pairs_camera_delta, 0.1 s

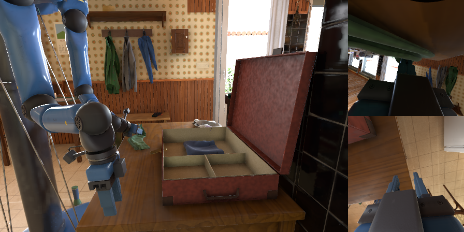R -154 220 486, 11 96 24, 0 24 -97, 40. L -202 91 1119, 40 26 88, -90 -8 43, 5. Base. Camera 388, -2 -97 -24

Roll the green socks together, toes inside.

R: position x=+0 y=+0 z=+0 | L: position x=+2 y=+0 z=+5 rotation rx=-4.7 ry=-0.5 rz=+2.4 grip=-5 | base forward=+0 left=+0 turn_left=+0.0
